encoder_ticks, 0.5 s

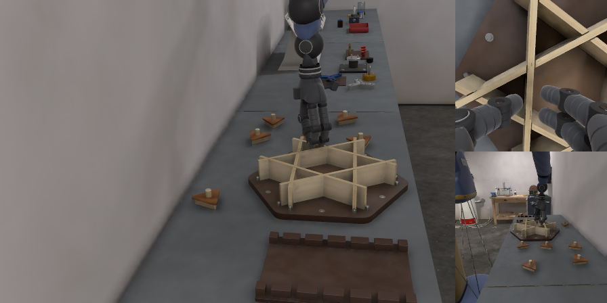R joints 94 39 -115 112 -64 -3 53, 670 -171 103, -2 8 -100, -31 95 9, 20, tips 0 -22 176, 15 21 178, -15 21 178. Torso joints 838. Camera 831 1173 669, 6 -91 -40, -100 -3 -7
3113,2493,738,3318,1322,2014,2645,20,0,-22,176,15,21,178,-15,21,178,838

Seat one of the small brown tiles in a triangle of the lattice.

3145,2543,730,3343,1310,2028,2655,21,0,-23,176,15,21,178,-15,21,178,839
